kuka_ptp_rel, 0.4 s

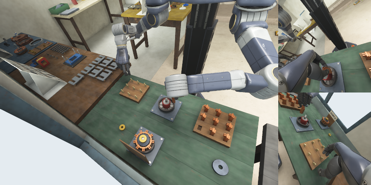R joints 103 58 -77 127 79 -82 -13, 345 -296 928, 0 0 -100, 87 50 0, 52, tips 15 14 124, 24 81 126, 6 80 125, -10 40 66, -21 39 59. L joints 19 78 -77 73 112 -105 -98, 411 47 925, 0 -1 -100, 92 39 -1, 0, tips 15 -36 124, 16 -56 125, 7 -45 63, -10 -43 56, -22 -42 51. Torso joints 530. Base. Camera 780 165 1441, -46 -45 -77, -53 83 -17

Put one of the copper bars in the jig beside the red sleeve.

R: PTP_REL {A1 0.36, A2 -0.42, A3 -0.61, A4 -0.05, A5 -0.46, A6 0.23, A7 -0.41}
R: GRIP(51.6)
L: PTP_REL {A1 -0.64, A2 0.13, A3 -2.09, A4 -0.63, A5 0.29, A6 0.89, A7 -2.17}
L: GRIP(0.1)
SET_torso({t1 2.7})
